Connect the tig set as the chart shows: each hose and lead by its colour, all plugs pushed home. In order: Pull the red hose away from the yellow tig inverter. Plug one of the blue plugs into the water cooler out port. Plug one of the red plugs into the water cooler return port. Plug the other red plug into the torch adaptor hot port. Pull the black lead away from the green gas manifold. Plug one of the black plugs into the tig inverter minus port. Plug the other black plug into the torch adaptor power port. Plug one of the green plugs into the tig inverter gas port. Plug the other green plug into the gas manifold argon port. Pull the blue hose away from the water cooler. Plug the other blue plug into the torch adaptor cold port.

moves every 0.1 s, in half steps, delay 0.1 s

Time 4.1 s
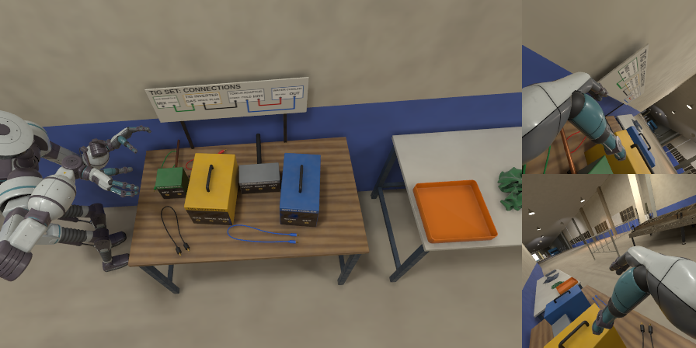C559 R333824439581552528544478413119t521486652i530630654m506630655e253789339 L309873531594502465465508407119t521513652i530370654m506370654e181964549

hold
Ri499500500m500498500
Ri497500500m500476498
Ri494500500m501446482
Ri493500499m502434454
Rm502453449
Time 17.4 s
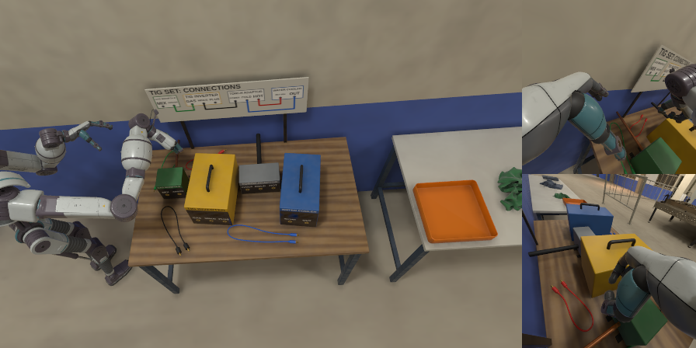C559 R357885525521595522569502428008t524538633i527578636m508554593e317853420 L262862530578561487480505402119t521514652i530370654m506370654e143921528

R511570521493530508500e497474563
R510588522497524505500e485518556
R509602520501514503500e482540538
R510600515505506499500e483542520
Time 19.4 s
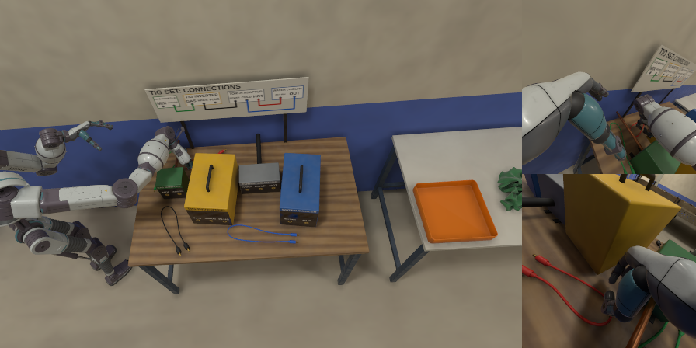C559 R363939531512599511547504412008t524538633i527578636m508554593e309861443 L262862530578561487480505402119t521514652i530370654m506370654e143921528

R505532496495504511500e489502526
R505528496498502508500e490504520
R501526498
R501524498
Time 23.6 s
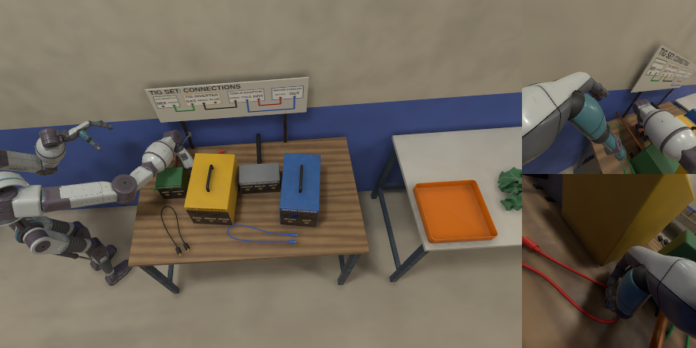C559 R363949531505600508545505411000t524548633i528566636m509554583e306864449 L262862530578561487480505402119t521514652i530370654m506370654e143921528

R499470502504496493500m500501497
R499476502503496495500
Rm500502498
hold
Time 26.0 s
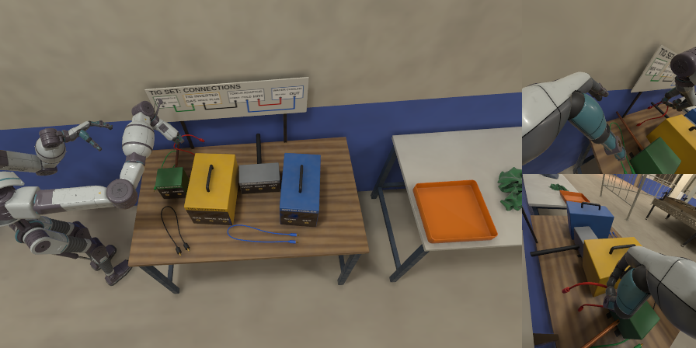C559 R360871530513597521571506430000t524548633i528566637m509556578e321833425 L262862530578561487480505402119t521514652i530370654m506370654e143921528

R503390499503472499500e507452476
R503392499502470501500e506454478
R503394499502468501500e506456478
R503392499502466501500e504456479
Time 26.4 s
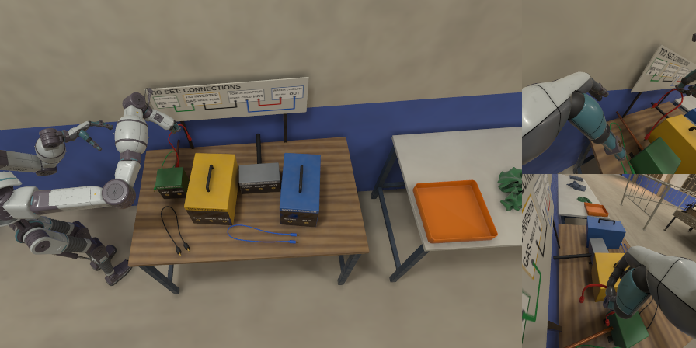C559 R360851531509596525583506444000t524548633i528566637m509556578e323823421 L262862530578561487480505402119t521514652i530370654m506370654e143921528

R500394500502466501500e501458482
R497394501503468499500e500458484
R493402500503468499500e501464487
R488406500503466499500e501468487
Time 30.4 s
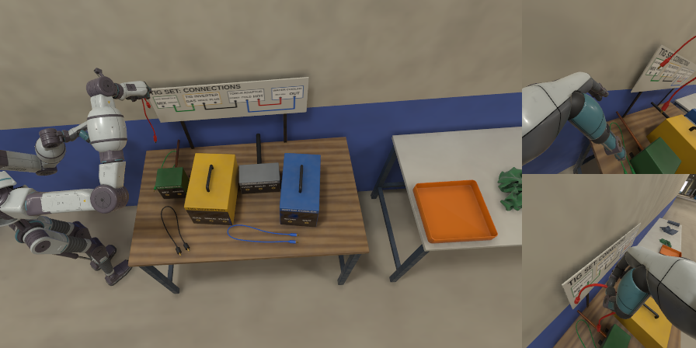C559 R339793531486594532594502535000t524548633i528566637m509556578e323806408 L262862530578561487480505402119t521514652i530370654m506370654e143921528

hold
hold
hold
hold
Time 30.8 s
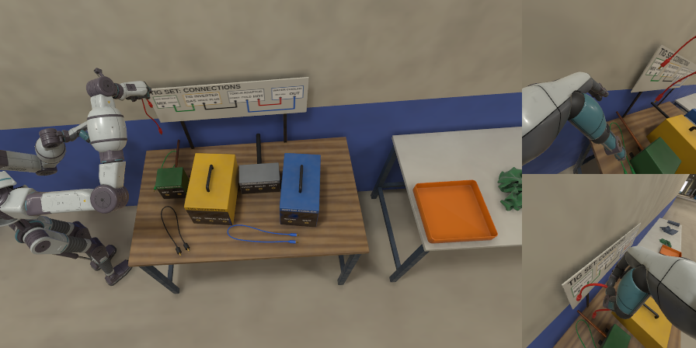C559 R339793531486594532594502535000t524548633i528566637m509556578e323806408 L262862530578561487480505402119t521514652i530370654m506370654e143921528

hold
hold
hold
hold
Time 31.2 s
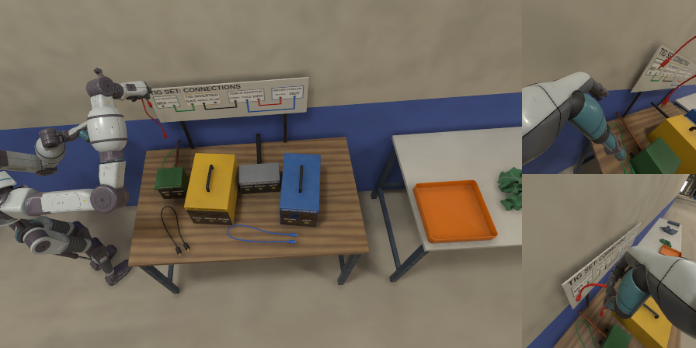C559 R339793531486594532594502535000t524548633i528566637m509556578e323806408 L262862530578561487480505402119t521514652i530370654m506370654e143921528

hold
hold
hold
hold
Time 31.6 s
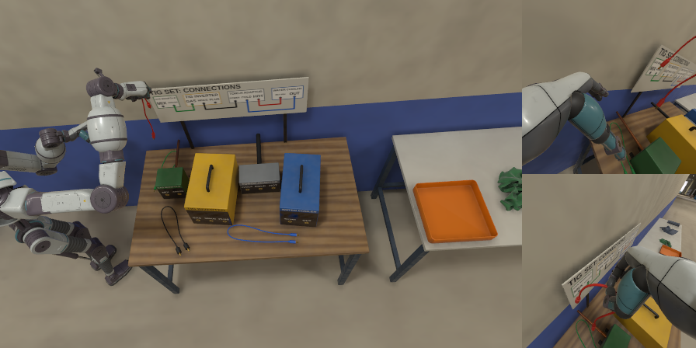C559 R339793531486594532594502535000t524548633i528566637m509556578e323806408 L262862530578561487480505402119t521514652i530370654m506370654e143921528

hold
hold
hold
hold
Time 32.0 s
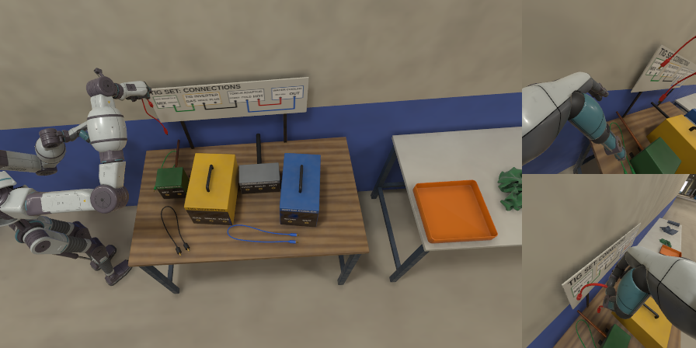C559 R339793531486594532594502535000t524548633i528566637m509556578e323806408 L262862530578561487480505402119t521514652i530370654m506370654e143921528

hold
hold
hold
hold
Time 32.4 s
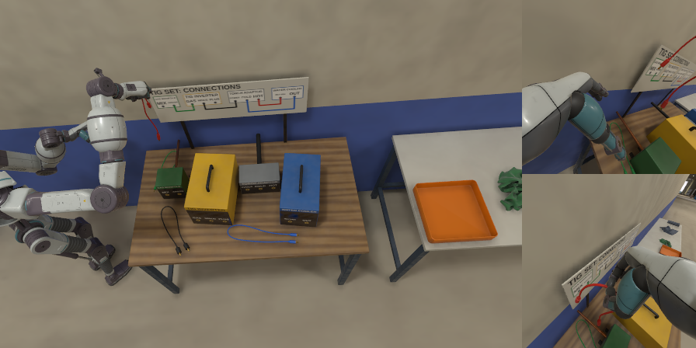C559 R339793531486594532594502535000t524548633i528566637m509556578e323806408 L262862530578561487480505402119t521514652i530370654m506370654e143921528

hold
B498498501
B496495503
B494492505
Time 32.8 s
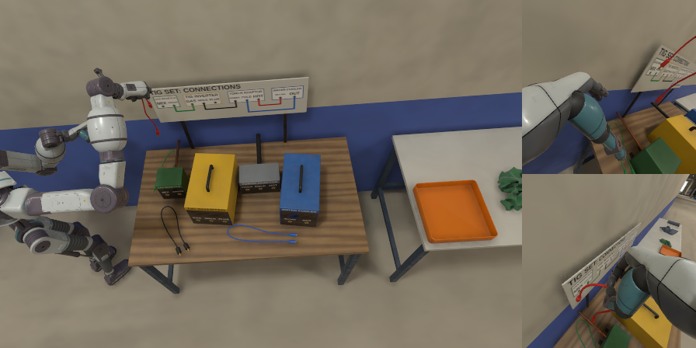C559 R339793532486594532594502535000t524548633i528566637m509556578e323806408 L262862530578561487480505402119t521514652i530370654m506370654e143920527

B492489507
B489486509
B486483511
B484480513
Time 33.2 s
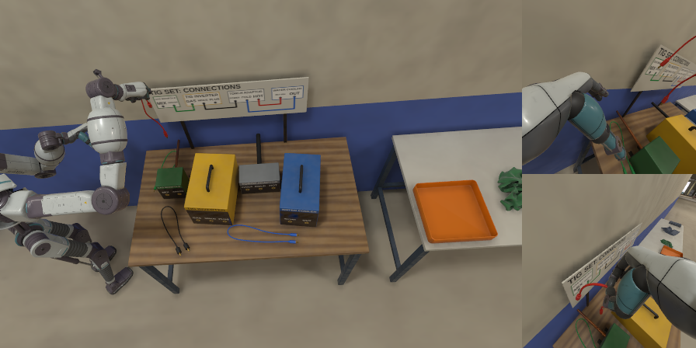C559 R338793530485594532593502537000t524548633i528566637m509556578e325806406 L261862526578561488482505402119t521514652i530370654m506370654e143920522

B483478514
B481475516
B479472518
B477470519
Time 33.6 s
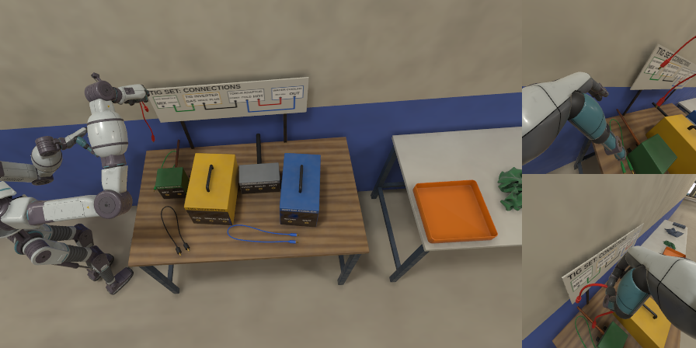C559 R337793525484594531591502541000t524548633i528566637m509556578e329806401 L260862519579561491486505401119t521514652i530370654m506370654e142920510

B476468520
B474466521
B473465523
B472463524
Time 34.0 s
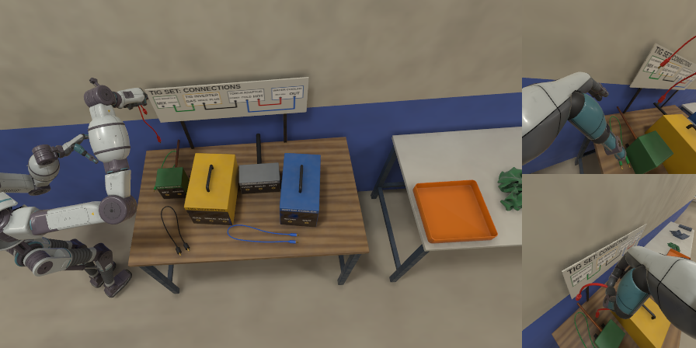C559 R336793519482594530589502546000t524548633i528566637m509556578e335806395 L260862508579561496492505400119t521514652i530370654m506370654e142920492

B471462525
B470460525
B469460525
B468459526
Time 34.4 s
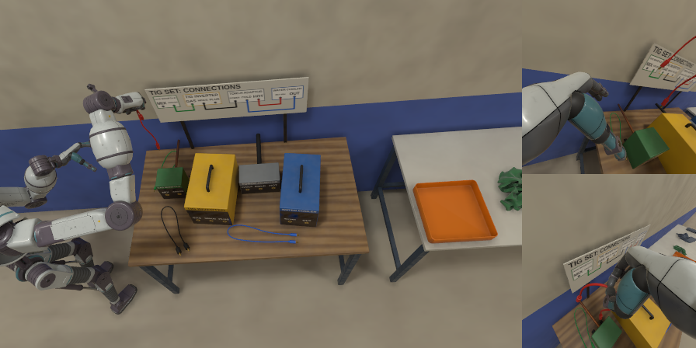C559 R335793512480594529585502552000t524548633i528566637m509556578e343806388 L260862496579561502499505400119t521514652i530370654m506370654e144921471

B468458526
B469458527
B469459526
B469459526
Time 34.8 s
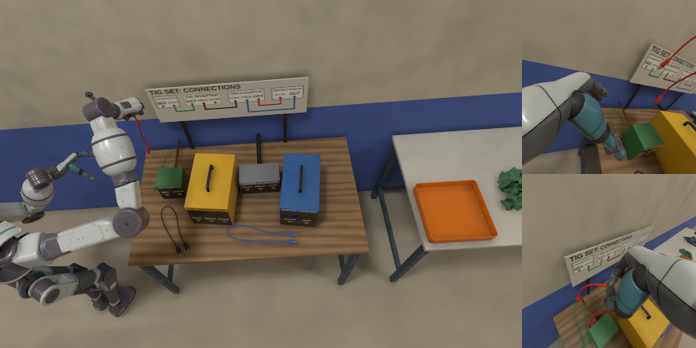C559 R335792504478594527581502559000t525548633i528566636m509556578e352806381 L261862482579561508506505400119t521514652i530370654m506370654e147921448

B469459526
B470460526
B470461525
B471462524
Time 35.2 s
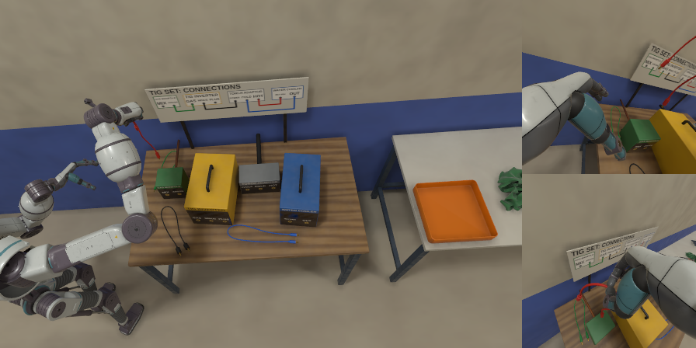C559 R335793496476594525576502565000t525548633i528566636m509556578e362806375 L263862468578561514514505401119t521514652i530370654m506370654e152921426

B472464523
B474466522
B475468520
B477469519
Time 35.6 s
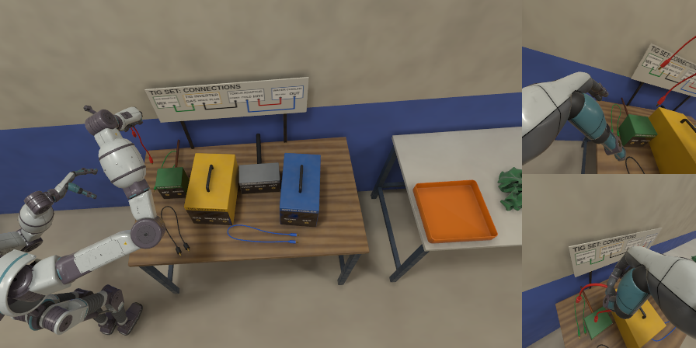C559 R336793489474594524571502570000t525548633i528566636m509556578e371806370 L266862456577561519521505402119t521514652i530370654m506370654e158921407

B478471518
B480474517
B482477515
B484480513
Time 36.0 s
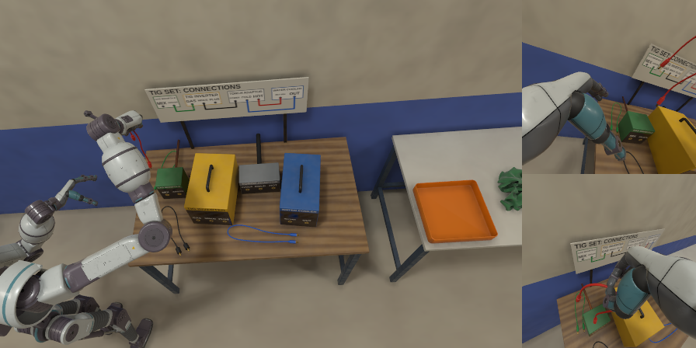C559 R337793484473594523568502573000t525548633i528566636m509556578e378806367 L268862448576561523526505403119t521514652i530370654m506370654e164921392

B486482512
B488485510
B490488508
B493491505
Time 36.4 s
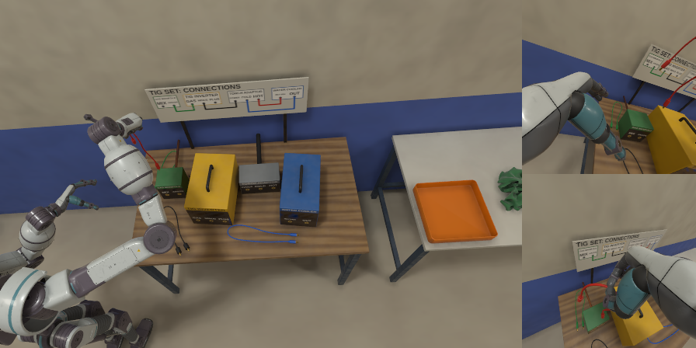C559 R337793480472594521565502576000t525548633i528566636m509556578e383806365 L271862441575561526530505405119t521514652i530370654m506370654e168921382

B496494504
B498497502
hold
B499499500
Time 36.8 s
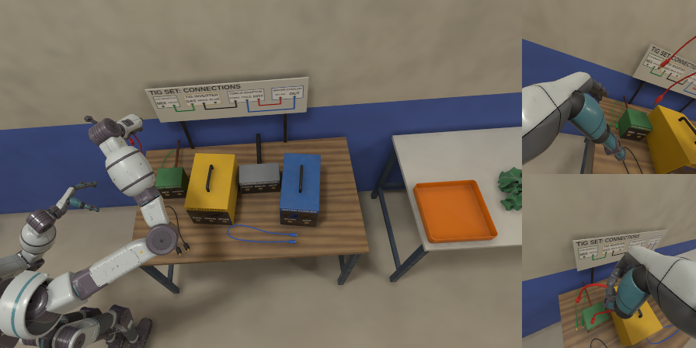C559 R338793479472594521564502577000t525548633i528566636m509556578e385806364 L272862439574561527531505405119t521514652i530370654m506370654e169920379

B499497501
B498495501
B498494501
B498493502
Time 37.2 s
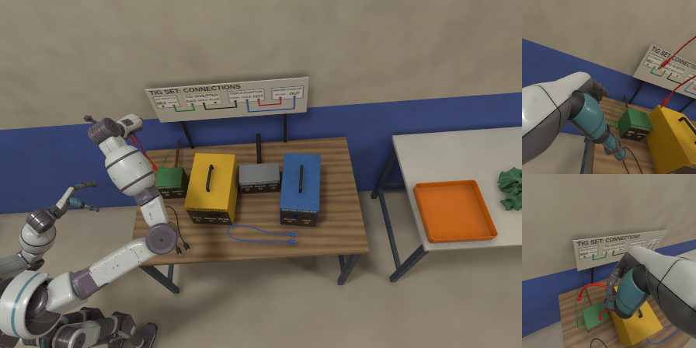C559 R338793479472594521564502577000t525548633i528566636m509556578e386806364 L272862439575561527531505405119t521514652i530370654m506370654e170920379

B498492502
B497491503
B496489503
B496488503
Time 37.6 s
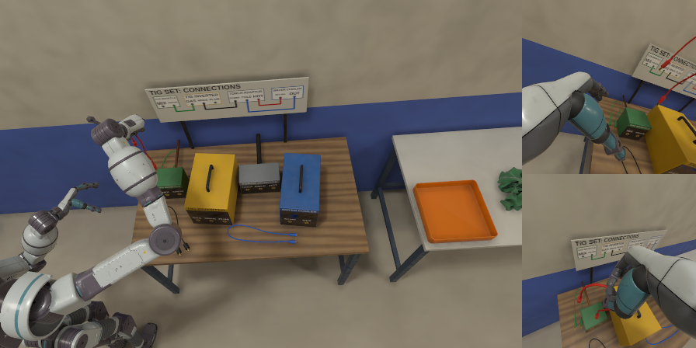C559 R340793478472594521563502577000t525548633i528566636m509556578e388806363 L274862438574561528531505405119t521514652i530370654m506370654e173921377

B496486503
B495485504
B494484505
B494483505
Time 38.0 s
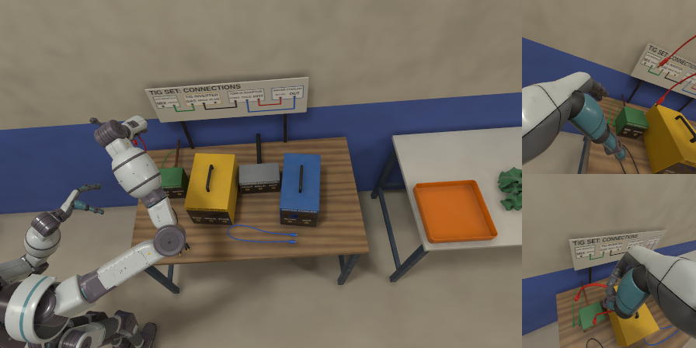C559 R344793476472594521563502578000t525548633i528566636m509556578e393806362 L278862435574561528532505406119t521514652i530370654m506370654e177920373

B494482505
B494480505
B494479505
B493478505
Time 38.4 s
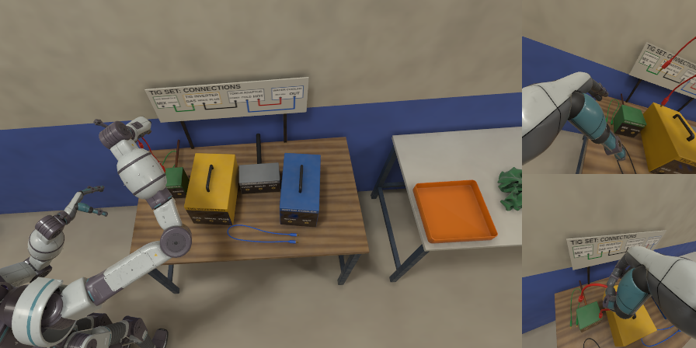C559 R348793474471594520561502579000t525548633i528566636m509556578e399806361 L283862432574561530534505406119t521514652i530370654m506370654e183920369

B492477506
B492476507
B492475507
B492473507
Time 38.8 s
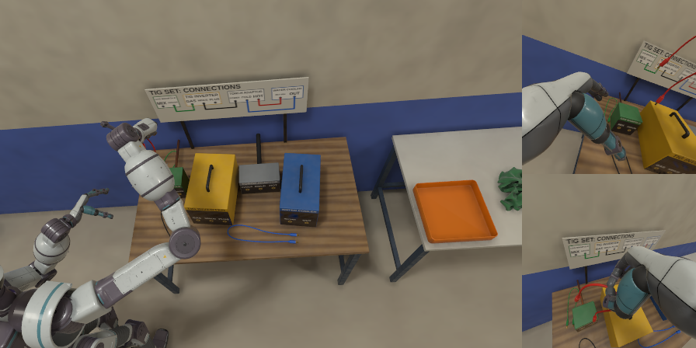C559 R355793472471594520560502580000t525548633i528566636m509556578e408806359 L291862429573561531535505407119t521514652i530370654m506370654e192921363

B491472507
B491471507
B490471508
B490470508
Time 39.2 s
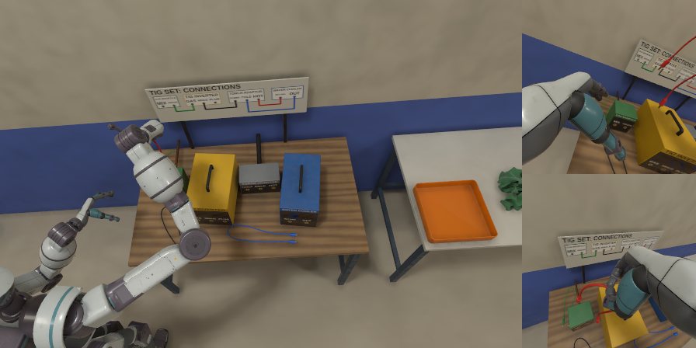C559 R362793469471594519558502581000t525548633i528566636m509556578e418806358 L299862425572561532537505407119t521514652i530370654m506370654e201921357

B490469508
B490467509
B489466509
B489466509
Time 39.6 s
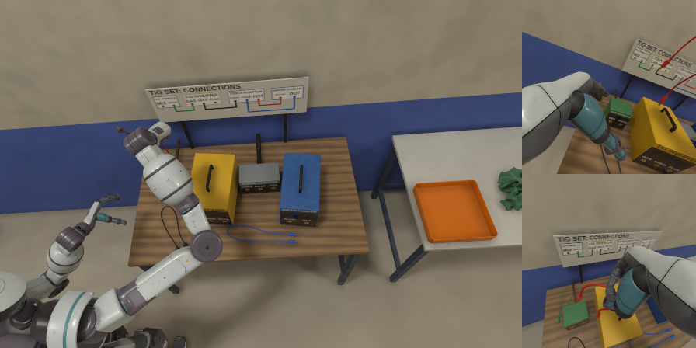C559 R370792466470594518556502583000t525548633i528566636m509556578e429806356 L308862420572561534540505408119t521514652i530370654m506370654e213920350

B489465509
B489464509
B488464510
B488463510
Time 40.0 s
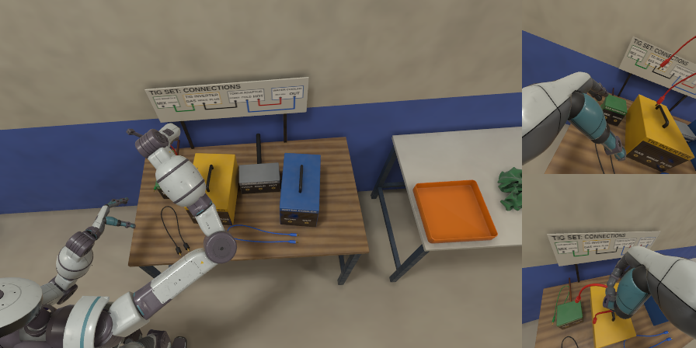C559 R380793463470594517554502584000t525548633i528566636m509556578e441806354 L320862415571561536542505409119t521514652i530370654m506370654e226920343

B488462510
B488461510
B488461510
B487461510
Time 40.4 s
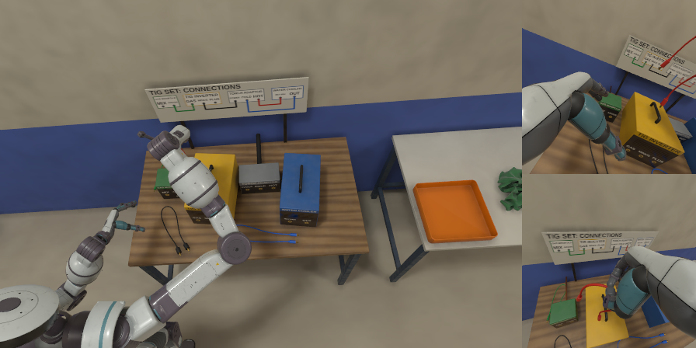C559 R389793460469594517552502585000t525548633i528566636m509556578e455806353 L330862411570561538544505411119t521514652i530370654m506370654e240921335

B487460511
B487459511
B487459511
B487459511
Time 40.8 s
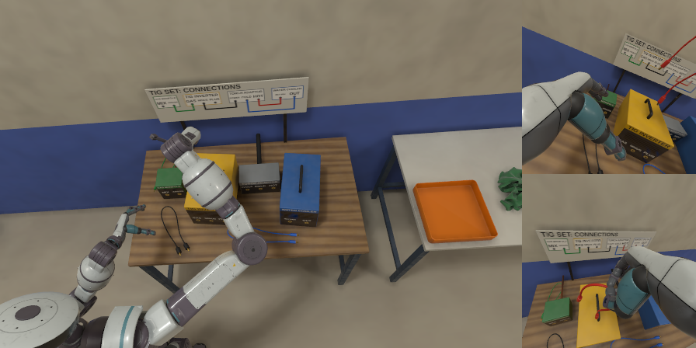C559 R402793457469594516549502587000t525548633i528566636m509556578e470806352 L344862406568561540548505412119t521514652i530370654m506370654e255921328

B487458511
B487458511
B486458511
B486458511
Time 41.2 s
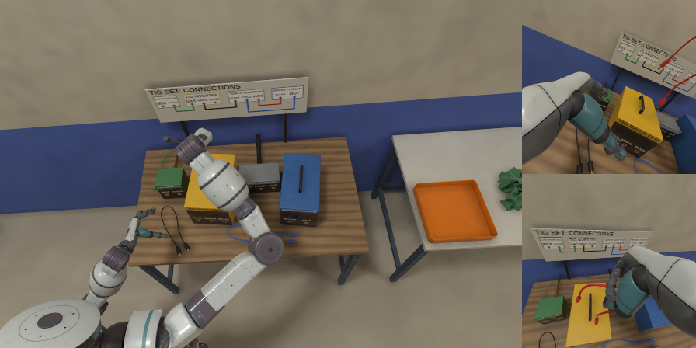C559 R414793454468594515546502589000t525548633i528566636m509556578e485806352 L358862401567561542550505414119t521514652i530370654m506370654e271921321

B486457511
B487457511
B487457511
B486457511
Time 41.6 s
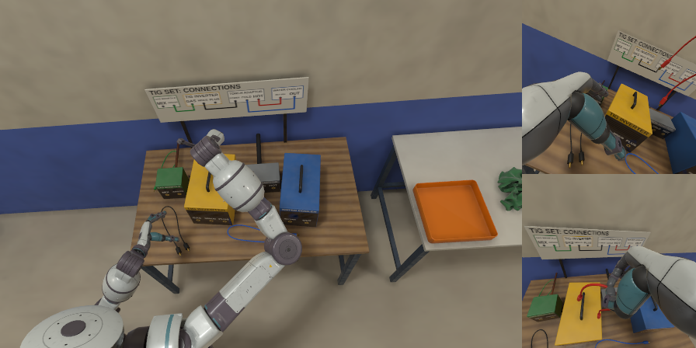C559 R426793451468594514543502590000t525548633i528566636m509556578e500806352 L372862397566561545553505415119t521514652i530370654m506370654e287921313

B486457512
B486457512
B487457511
B487457511
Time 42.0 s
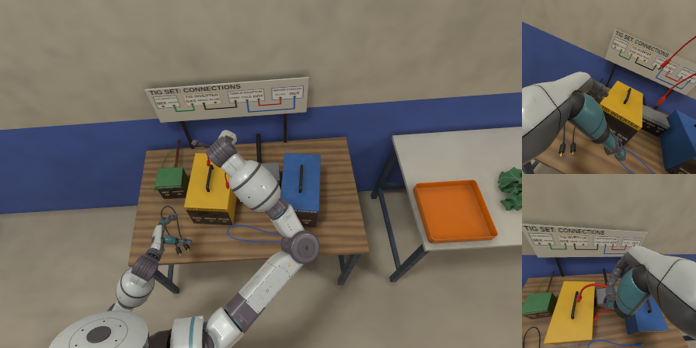C559 R438793450467594512540502592000t525548633i528566636m509556578e516806353 L386862393564561547556505417119t521514652i530370654m506370654e304921307

B487458511
B486458511
B486458511
B486458511
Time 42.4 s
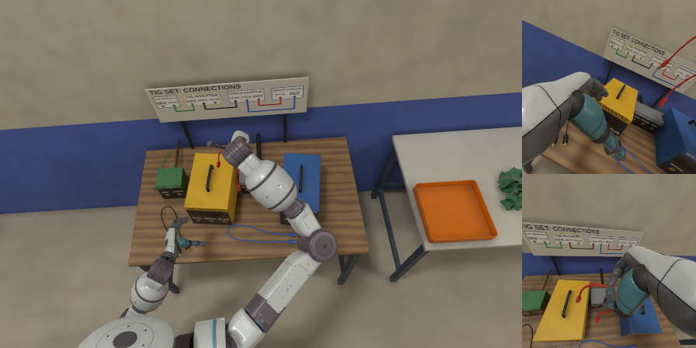C559 R449793449467594511537502593000t525548633i528566636m509556578e531806354 L398862391563561549558505419119t521514652i530370654m506370654e321921301

B487458511
B487459511
B487459511
B487460511
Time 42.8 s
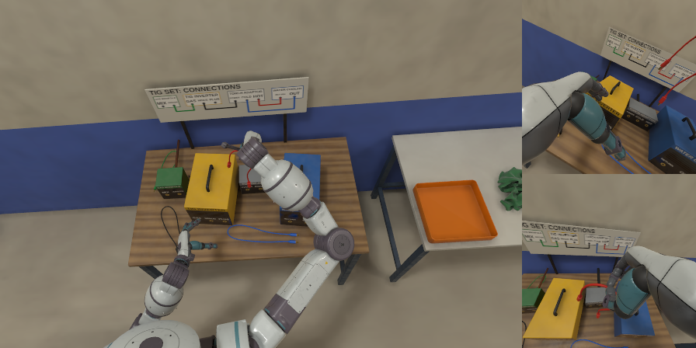C559 R463793447467594510534502594000t525548633i528566636m509556578e546806355 L414862387561561551561505421119t521514652i530370654m506370654e338920296

B488460510
B488461510
B488462510
B488462510
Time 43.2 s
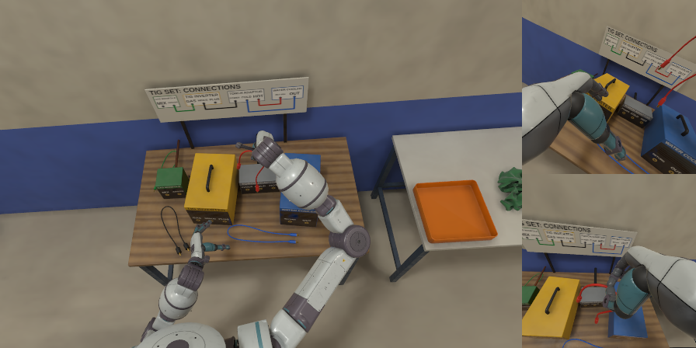C559 R474793446466594509531502595000t525548633i528566636m509556578e561806357 L428862385559561553564505423119t521514652i530370654m506370654e355920292

B488462510
B488463510
B488464510
B489465509
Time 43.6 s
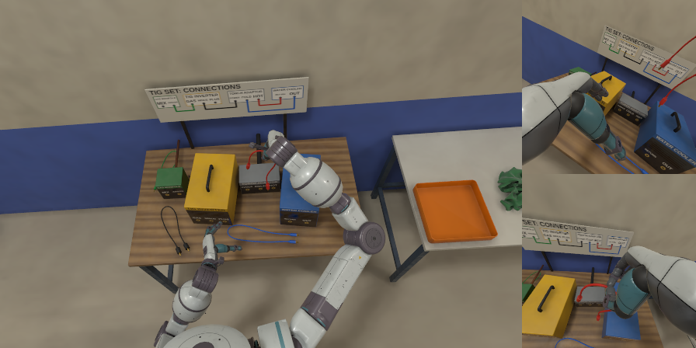C559 R485793446466594508528502596000t525548633i528566636m509556578e574806359 L440862384558561554566505425119t521514652i530370654m506370654e370921288

B489466509
B489467509
B489467509
B490468508
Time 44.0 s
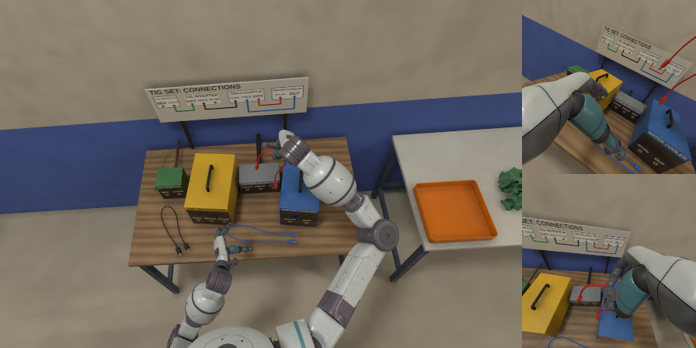C559 R495793446466594507526502597000t525548633i528566636m509556578e586806362 L452862382556561556568505427119t521514652i530370654m506370654e384921284

B490469508
B491470508
B491471507
B491472507
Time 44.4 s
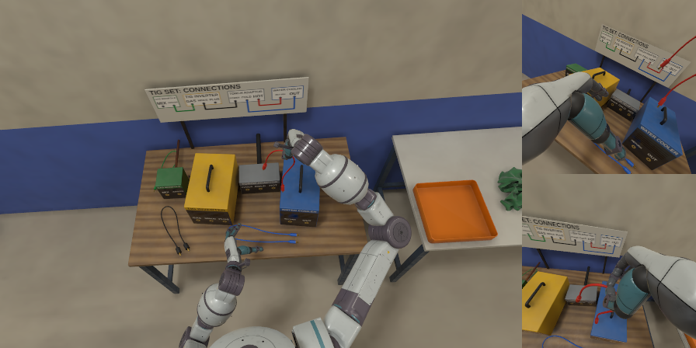C559 R504793446466594506523502597000t525548633i528566636m509556578e597806364 L463862381555561557570505428119t521514652i530370654m506370654e397921282

B491474507
B492475507
B492475506
B492476506
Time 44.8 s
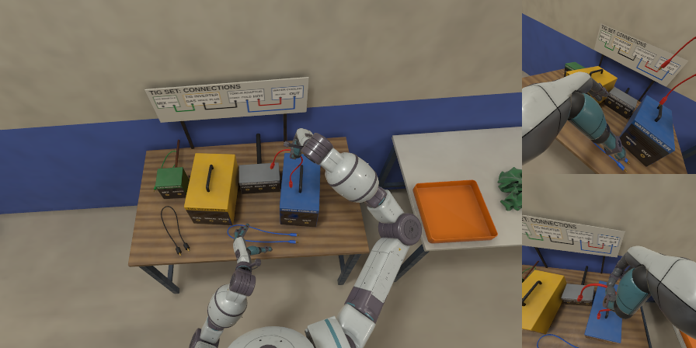C559 R512793447465594506521502598000t525548633i528566636m509556578e607806366 L472862381554561558571505430119t521514652i530370654m506370654e409921280

B493478506
B493479506
B494480505
B494481505
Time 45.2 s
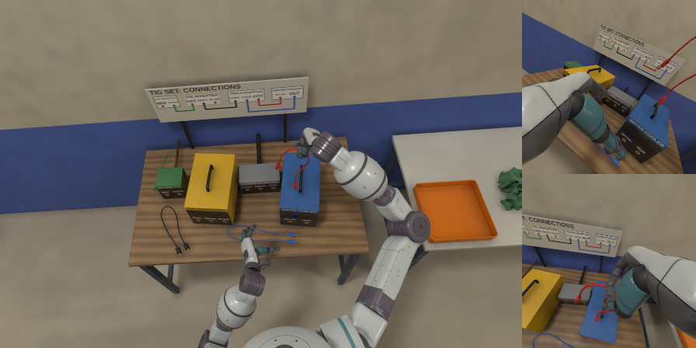C559 R519793447465594505520502598000t525548633i528566636m509556578e615806369 L480862381552561559572505431119t521514652i530370654m506370654e418921279

B494482505
B494484505
B495485504
B496486503
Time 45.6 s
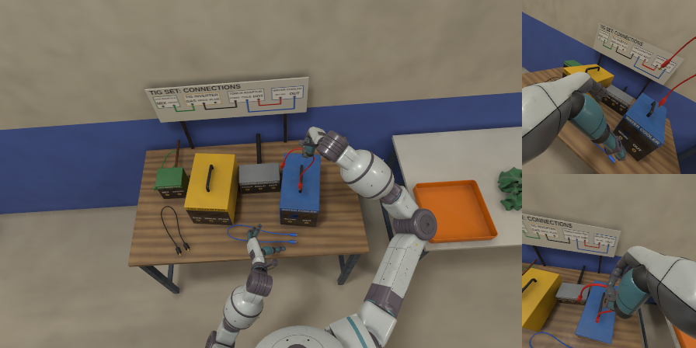C559 R524793448465594505518502598000t525548633i528566636m509556578e621806370 L486862381552561560573505432119t521514652i530370654m506370654e426921278

B496487503
B496489503
B497491503
B498492502
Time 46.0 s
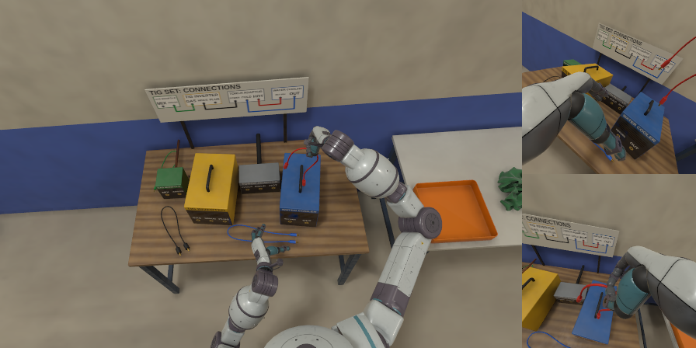C559 R528793448465594504517502598000t525548633i528566636m509556578e626806372 L490862381551561561574505433119t521514652i530370654m506370654e431921277

B498493502
B498494502
B498495501
B499496500
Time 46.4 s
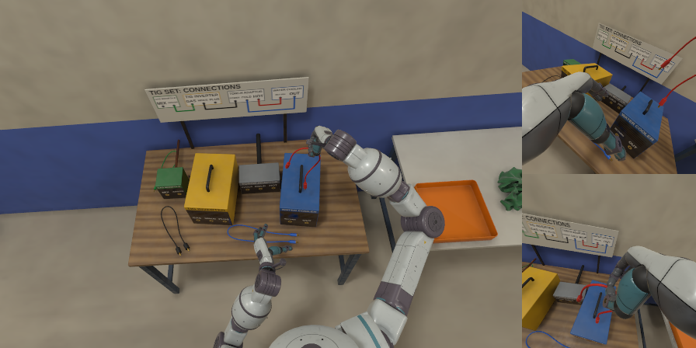C559 R529793448465594504517502599000t525548633i528566636m509556578e628806373 L492862381551561561574505433119t521514652i530370654m506370654e434921277

hold
hold
hold
hold
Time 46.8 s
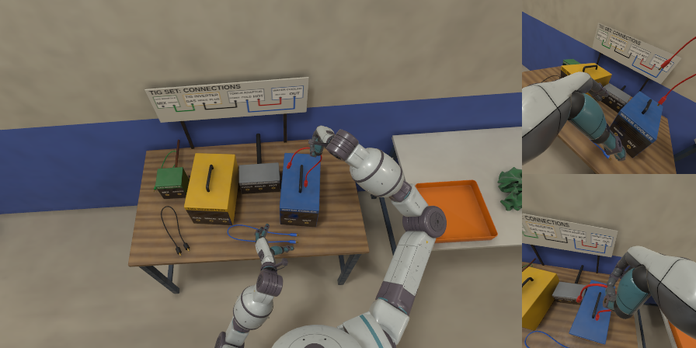C559 R531793448465594504517502599000t525548633i528566636m509556578e629806373 L494862381551561561574505433119t521514652i530370654m506370654e435920277

hold
hold
hold
hold
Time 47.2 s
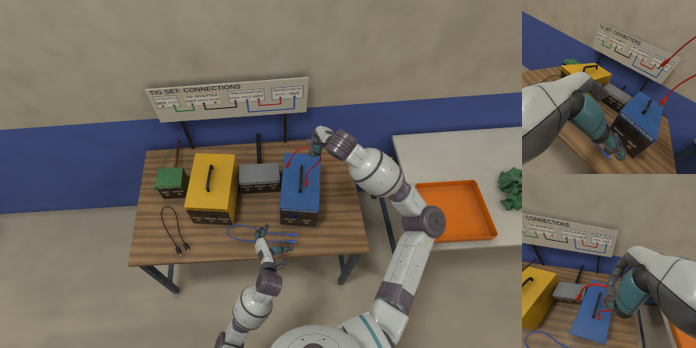C559 R530793448465594504517502599000t525548633i528566636m509556578e629806373 L493862381551561561574505433119t521514652i530370654m506370654e435921277

hold
hold
hold
hold
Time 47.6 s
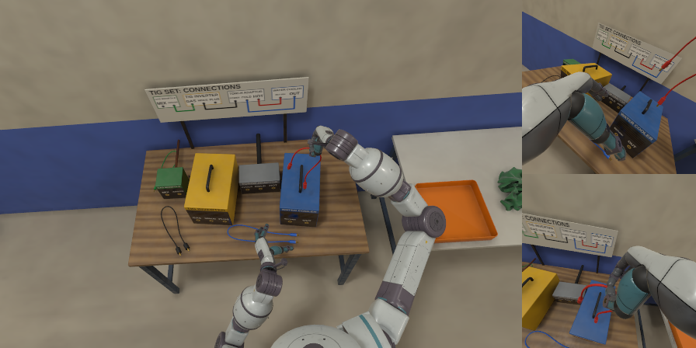C559 R530793448465594504517502599000t525548633i528566636m509556578e629806373 L493862381551561561574505433119t521514652i530370654m506370654e435921277

hold
hold
hold
hold
